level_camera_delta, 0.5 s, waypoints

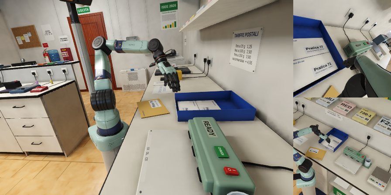R 113 227 713, 0 100 0, 44 0 -90, 96, tips 15 -12 123, 21 106 124, 4 106 125, -13 107 122, -28 104 102. Camera 372, -4 36 93, 100 10 0

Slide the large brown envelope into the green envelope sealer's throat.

R491595546496519510500
